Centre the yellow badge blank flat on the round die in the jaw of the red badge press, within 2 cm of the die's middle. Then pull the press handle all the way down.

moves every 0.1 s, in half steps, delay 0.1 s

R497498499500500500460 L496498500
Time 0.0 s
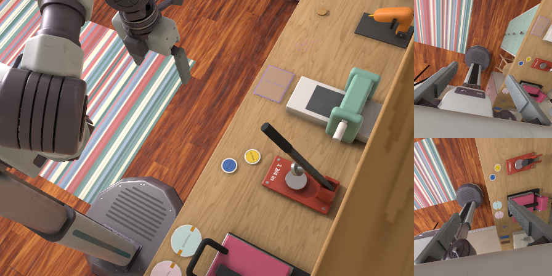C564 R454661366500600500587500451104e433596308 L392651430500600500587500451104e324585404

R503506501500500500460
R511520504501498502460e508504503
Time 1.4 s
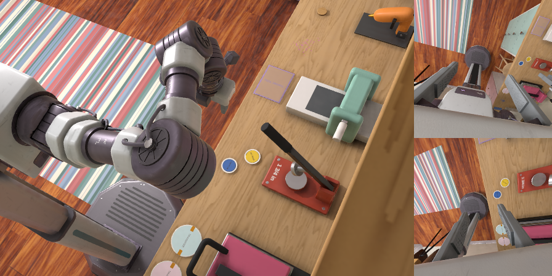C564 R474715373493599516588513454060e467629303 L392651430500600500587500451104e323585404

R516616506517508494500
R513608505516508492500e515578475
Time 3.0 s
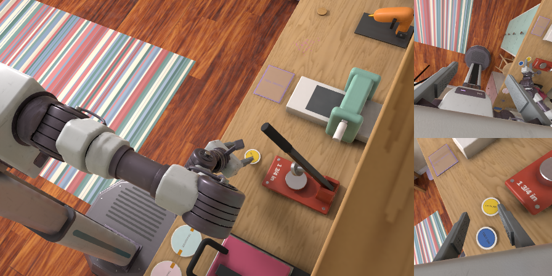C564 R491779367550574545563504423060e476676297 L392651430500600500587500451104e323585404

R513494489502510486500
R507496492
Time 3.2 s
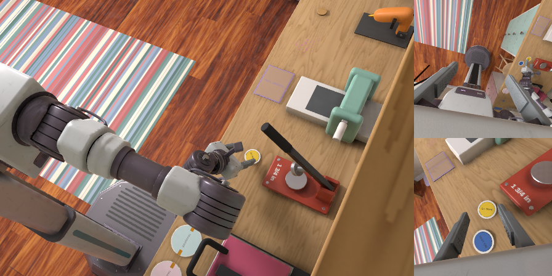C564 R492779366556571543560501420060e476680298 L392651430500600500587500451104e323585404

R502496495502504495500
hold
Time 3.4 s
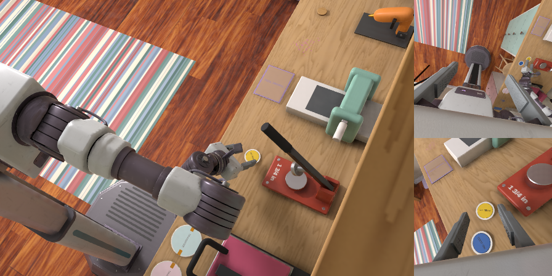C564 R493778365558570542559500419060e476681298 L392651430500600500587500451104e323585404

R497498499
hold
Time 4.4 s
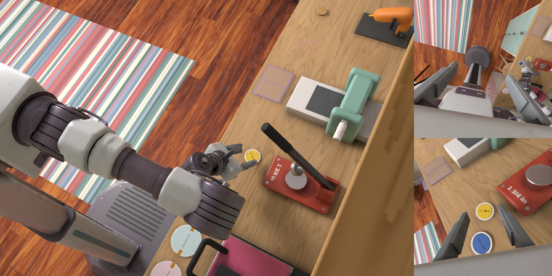C564 R493778365559569542558500419060e476682298 L392651430500600500587500451104e323585404

hold
R498500501
R502506504
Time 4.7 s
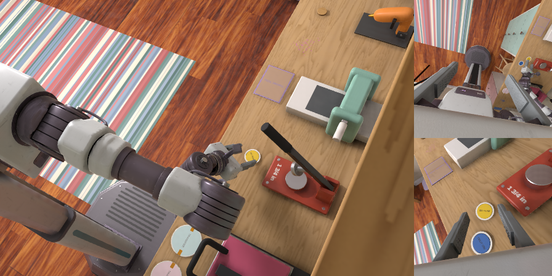C564 R493778365559569542558500419060e476682298 L392651430500600500587500451104e323585404

R508514507
R515528513
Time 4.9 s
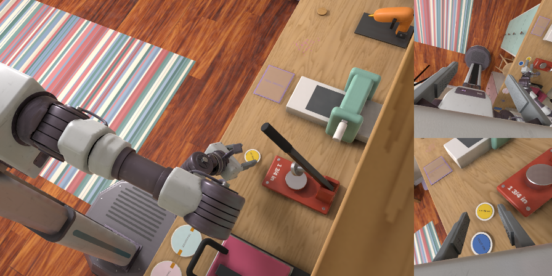C564 R493779365559569542558500419060e476683298 L392651430500600500587500451104e323585404

R519538516498500501500
R516540515
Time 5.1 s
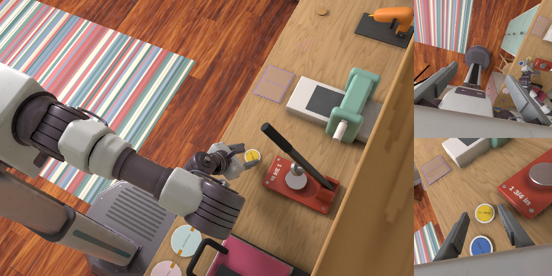C564 R495782367559569542558500419060e476685299 L392651430500600500587500451104e323585404

R511532510
R505524506
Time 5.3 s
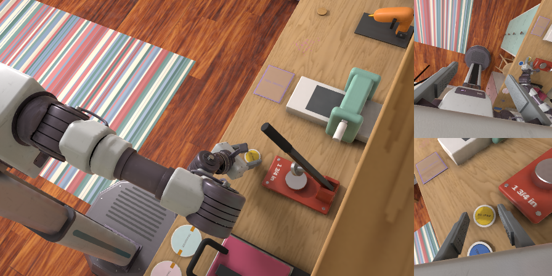C564 R497786368558570542558500419060e476687300 L393651430500600500587500451104e323585404

R502514504500500500490
R500506500
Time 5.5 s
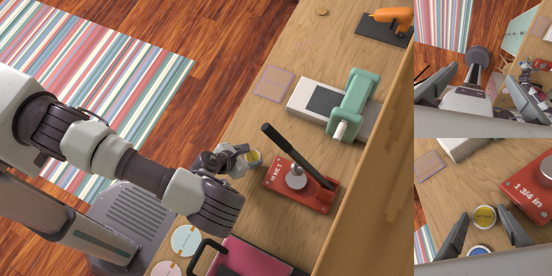C564 R498789369558570542558500419060e476690300 L393651430500600500587500451104e323585404

hold
hold
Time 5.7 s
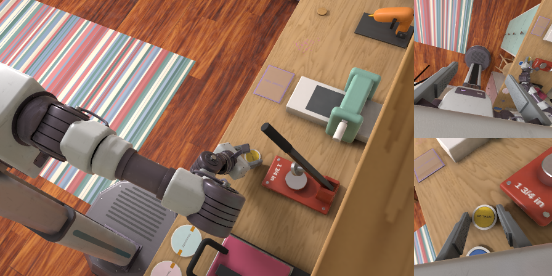C564 R498789369558570542558500419051e476691301 L392651430500600500587500451104e323585404

R497498499
R497498499500500500487
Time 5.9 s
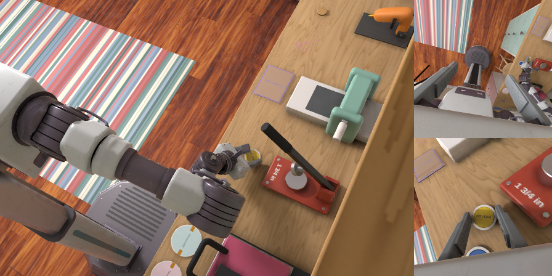C564 R498789369558570542558500419050e476690301 L392651430500600500587500451104e323585404

hold
hold
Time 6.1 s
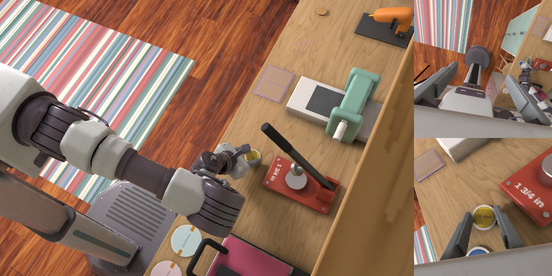C564 R498789369558570542558500419042e476690301 L392651430500600500587500451104e323585404

hold
hold
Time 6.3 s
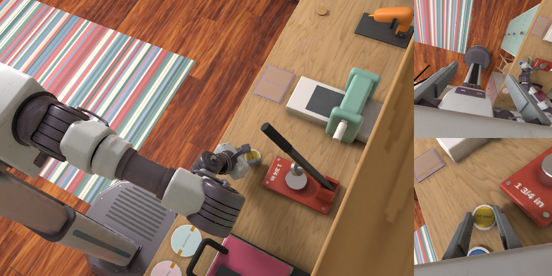C564 R498789369558570542558500419042e476690301 L392651430500600500587500451104e323585404

hold
R497494499
R497486499500502500500
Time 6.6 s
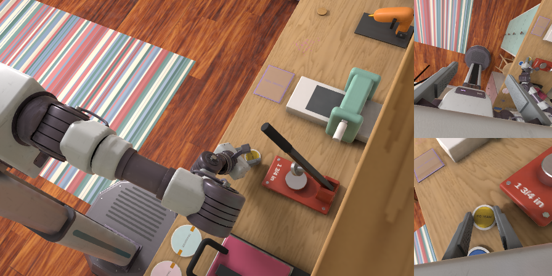C564 R498789369558570542558500419041e476690301 L392651430500600500587500451104e323585404

R499470494500504500500
R504452485500510500500
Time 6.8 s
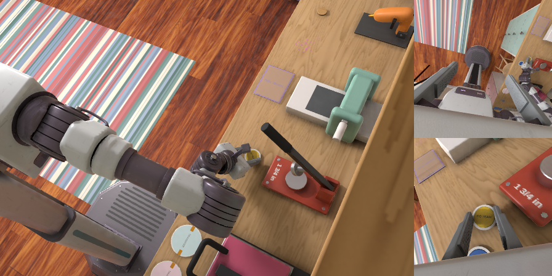C564 R498788369558570541558500418041e476690300 L392651430500600500587500451104e323585404

R514440464500514500500
R525432441500518500500
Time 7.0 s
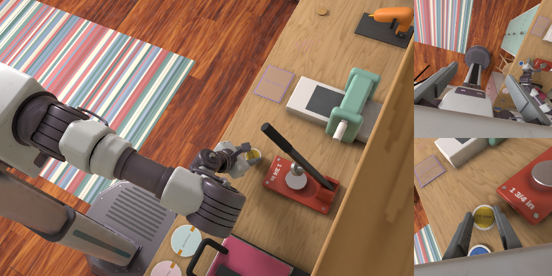C564 R499783367560570539555500416041e476686300 L393651430500600500587500451104e323585404

R536440418500522500500
R545454405500524500500
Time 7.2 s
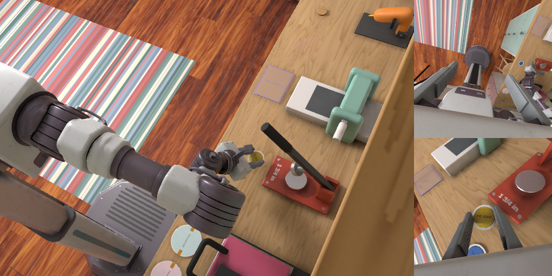C564 R502777361562570535550500413041e476679298 L392651430500600500587500451104e323585404

R550472405500522500500
R550486414499522498500
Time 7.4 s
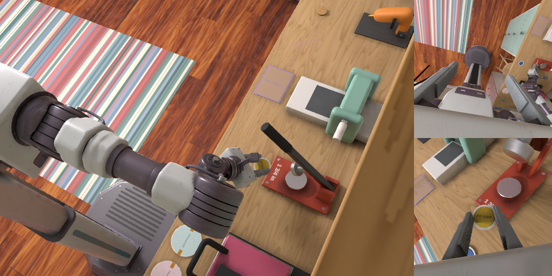C564 R507773352565570530542500409041e476670296 L392651430500600500587500451104e323585404

R542498435499520498500
R531504458499518498500
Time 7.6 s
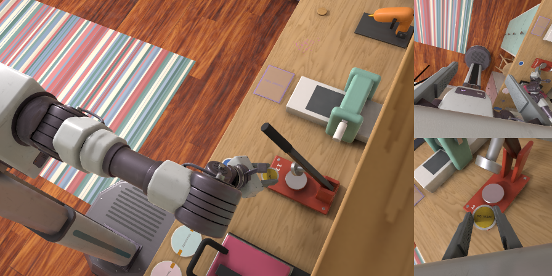C564 R512772344567570526536500407041e475665296 L392651430500600500587500451104e323585404

R522504476500512500500
R510502493500508500500
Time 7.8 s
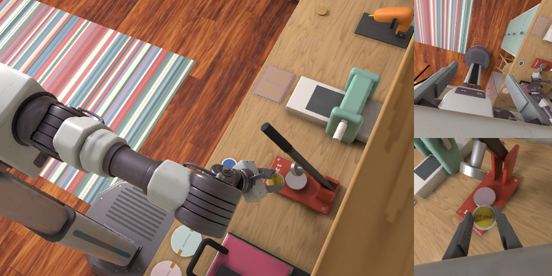C564 R515773340568570522531500405041e475664296 L393651430500600500587500451104e323585404

R504500498
hold
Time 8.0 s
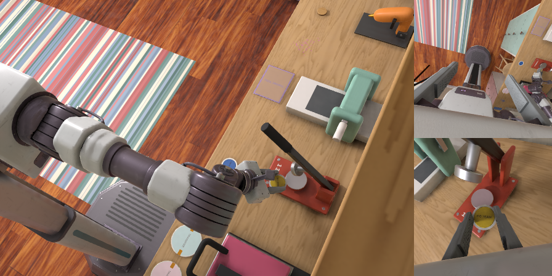C564 R516773340569570521529500404041e475664296 L393651430500600500587500451104e323585404

hold
hold
R505500502
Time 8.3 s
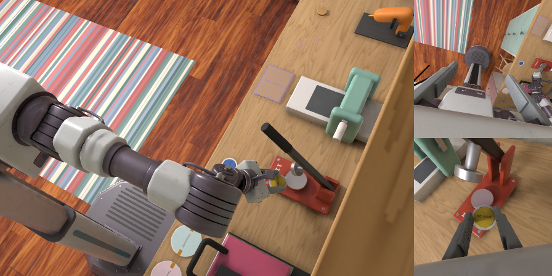C564 R516773340569570520529500404041e475665296 L392651430500600500587500451104e323585404

R519504507
R535510512
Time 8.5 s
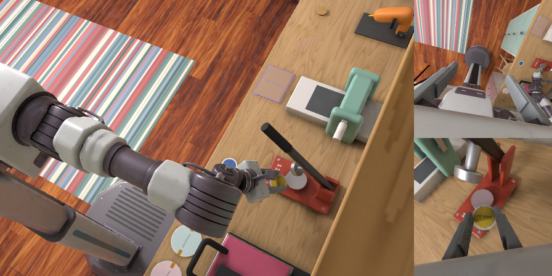C564 R517773340569570520529500404041e475665296 L392651430500600500587500451104e323585404

R545514516
R549516514
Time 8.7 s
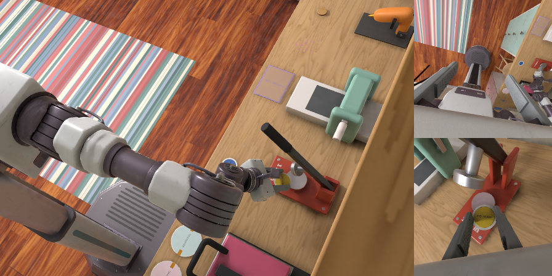C564 R521775342569570520529500404041e475666296 L392651430500600500587500451104e323585404

R545516514502500499500
R534516510
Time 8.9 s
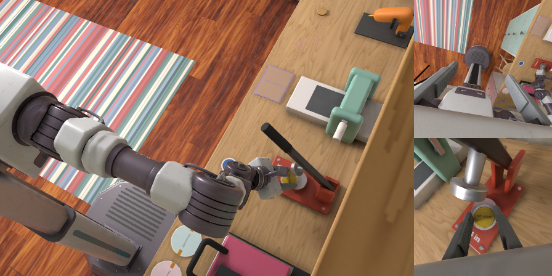C564 R526777343569570520529500404041e476668296 L393651430500600500587500451104e323585404

R524514508
R513510505
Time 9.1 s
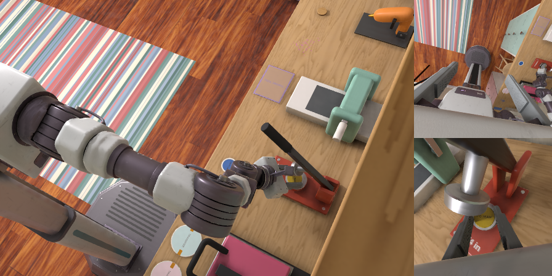C564 R530779344569569521529500404041e476671297 L393651430500600500587500451104e323585404

R505506502
R500502500
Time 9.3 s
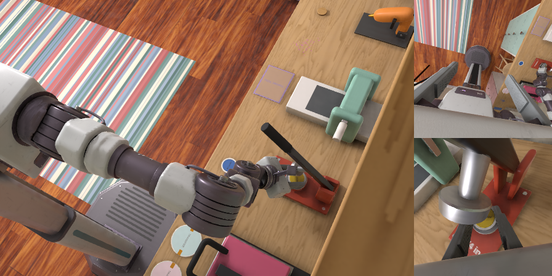C564 R531780345569569521529500404041e476673297 L392651430500600500587500451104e323585404

R497500499500500500514
R497498499500500500512
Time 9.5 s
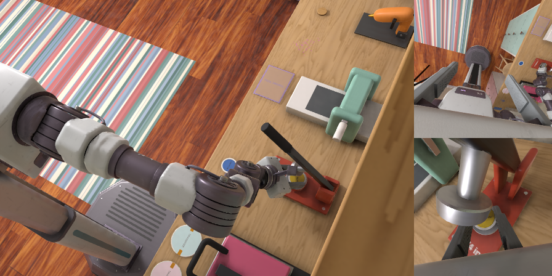C564 R531780345569569521529500404042e476673298 L392651430500600500587500451104e323585404

hold
hold
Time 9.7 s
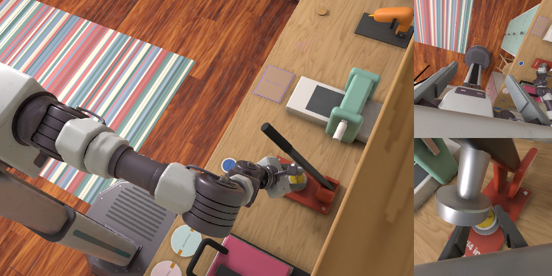C564 R531780345569570521529500404053e476673298 L392651430500600500587500451104e323585404

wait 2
R494494496497498499514
R492488493495496498500
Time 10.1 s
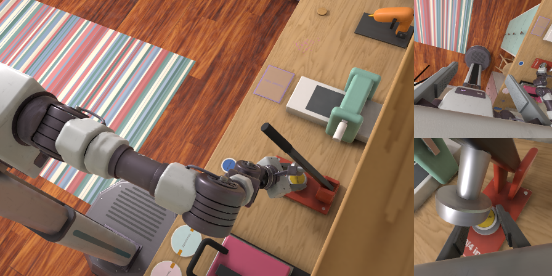C564 R531780345569570521529500404054e476673298 L392651430500600500587500451104e323585404

R485480487487490500500
R481470483480486501500
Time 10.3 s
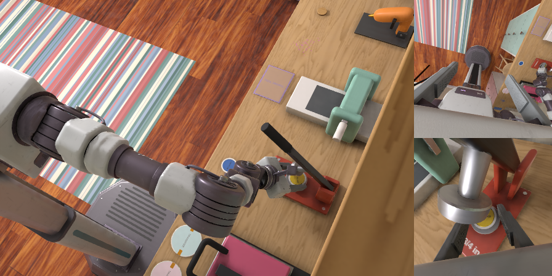C564 R531780344569570521530499405062e476672297 L393651430500600500587500451104e323585404

R474456479474480501500
R471448476470476501500
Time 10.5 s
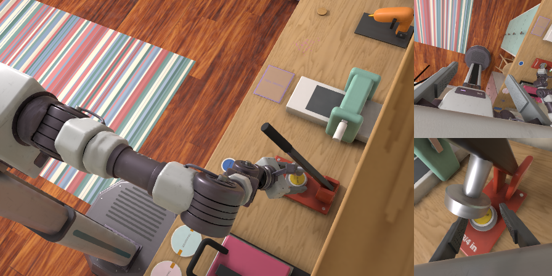C564 R529777343568571519534493406068e476669297 L393651430500600500587500451104e323585404

R470442479467472500500
R469440482467472500500
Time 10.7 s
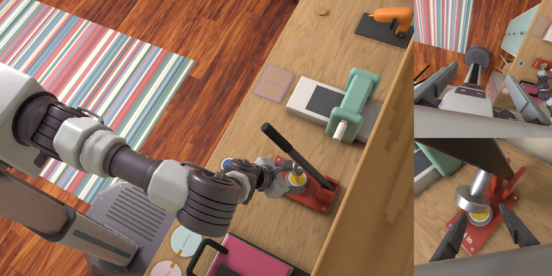C564 R527772341566573517541484410068e475663296 L392651430500600500587500451104e323585404

R472438487468472502500e480436490
R472436489468472502500
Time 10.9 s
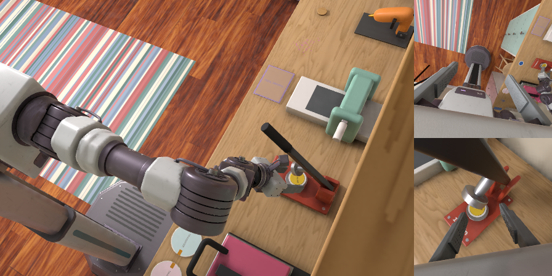C564 R524767339565575516550474417068e474656295 L392651430500600500587500451104e323585404

R477436493468470502500
R477436498468470502500
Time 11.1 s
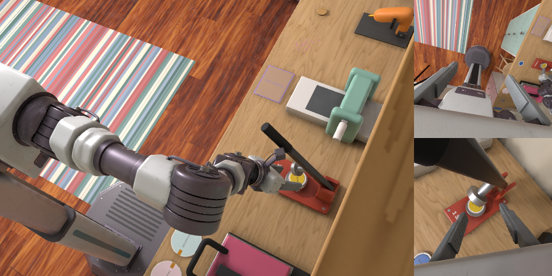C564 R522761338563577513557466425068e471650294 L392651430500600500587500451104e323586404

R479436501468470502500
R479438503468470502500
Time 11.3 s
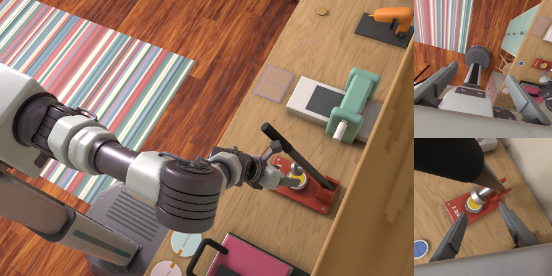C564 R520755338561578511564459435068e469644294 L392651430500600500587500451104e323586404

R483438506470470501500
R484440508470468503500
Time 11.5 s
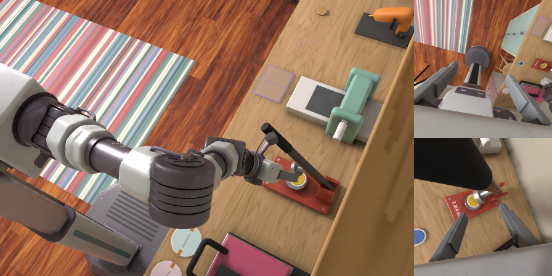C564 R518749338560580509571453447068e468639295 L392651430500600500587500451104e324586404

R484442512470470503500
R486446513469470504500
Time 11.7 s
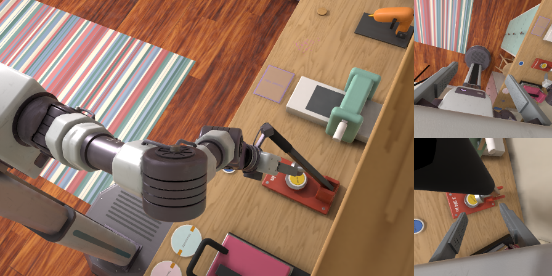C564 R516743339558581507576449460068e466633297 L392651430500600500587500451104e324586404

R485448516470470503500
R488452517470468503500
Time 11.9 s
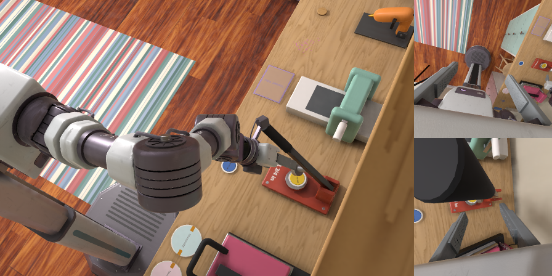C564 R515738340557582505580446473068e465629300 L392651430500600500587500451104e324586404

R488454517471468505500
R490458516471468505500e494460543
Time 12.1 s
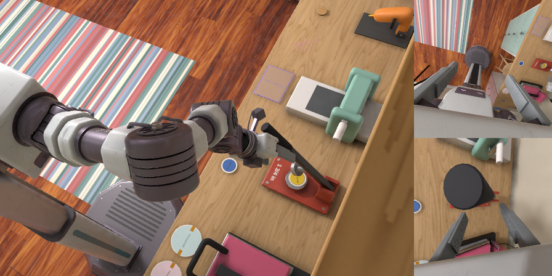C564 R514734342555583502583445487068e464625302 L392651430500600500587500451104e324586404

R491462518471468505500
R492468520471468505500
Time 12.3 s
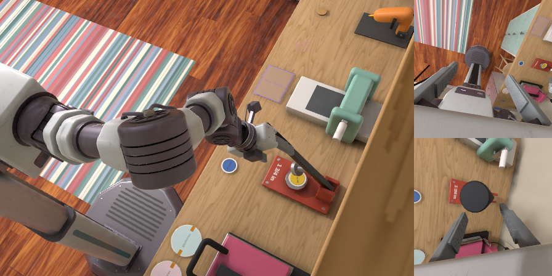C564 R514730343554584500584446501068e463621306 L392651430500600500587500451104e324585404

R492472520470468508500
R493476519470468508500
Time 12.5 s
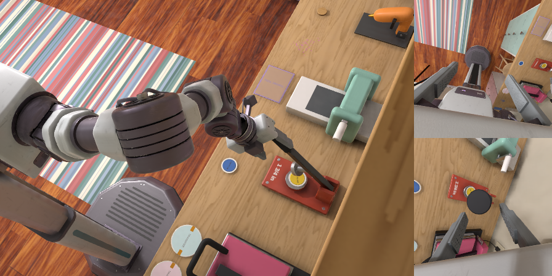C564 R513727345553585498584448516068e462617310 L392651430500600500587500451104e323585404

R493480517472468507500
R494486516472468507500e507494532
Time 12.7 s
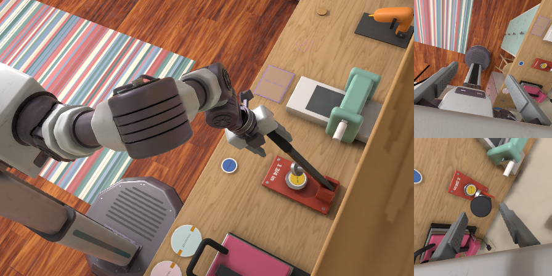C564 R512724347551586495583453530068e462615315 L392651430500600500587500451104e323585404

R494490516473468509500e514506524
R494496516473468509500e517508530
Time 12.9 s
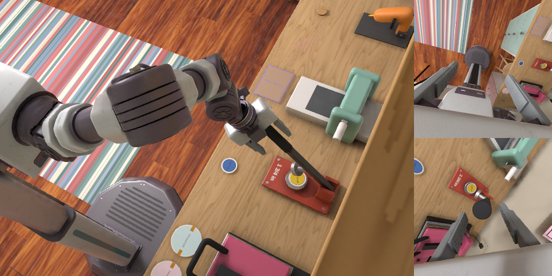C564 R512723349550586492580458543068e462613318 L392651430500600500587500451104e323585404

R495500513473470509500e516508534
R496506511473470509500e520518528
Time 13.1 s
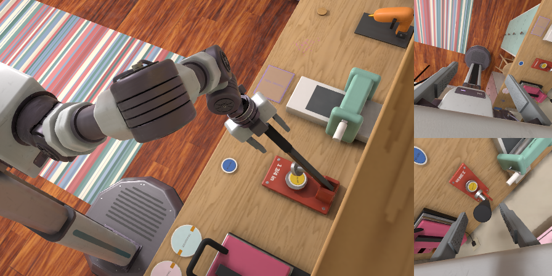C564 R512723351548587489576465555068e463614320 L392651430500600500587500451104e323585404

R498510510477474509500e521522521
R500516504484480508500
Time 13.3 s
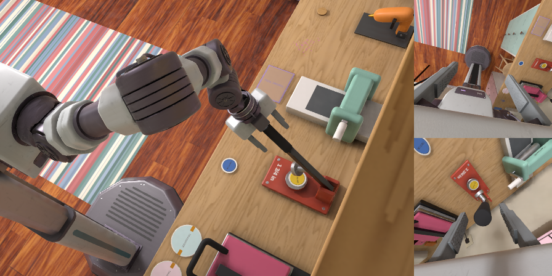C564 R512723352547587486571473565068e465615323 L392651430500600500587500451104e323585404

R505520497491488504500
R508524494
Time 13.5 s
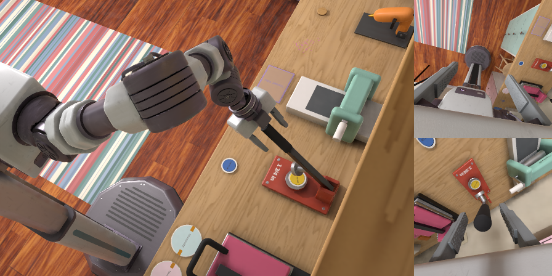C564 R512725353545588484566479572068e466617325 L392651430500600500587500451104e323585404

R506518495
hold
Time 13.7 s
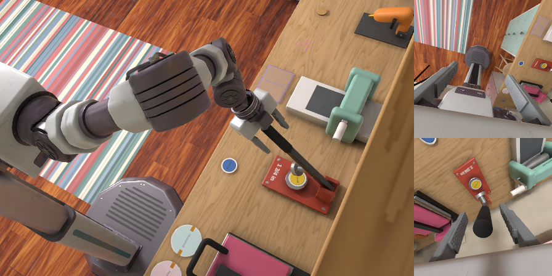C564 R513727352545588483565481574068e468619326 L392651430500600500587500451104e323585404

R497500499
hold
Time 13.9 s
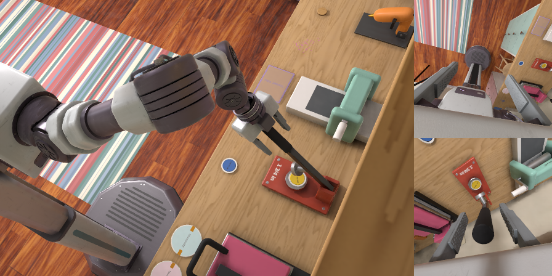C564 R514729352545588483565481573068e469620326 L393651430500600500587500451104e323585404

R497498499500500500460
R497498499500500500460
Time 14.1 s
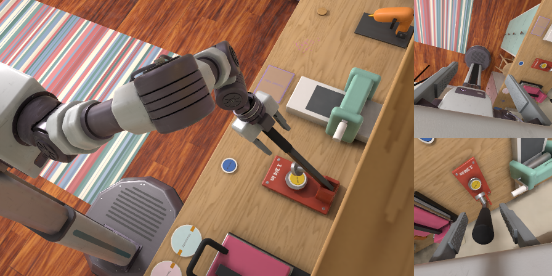C564 R514729352545588484565480573068e469620326 L392651430500600500587500451104e323585404

R497498499500500500460
R497498499500500500460
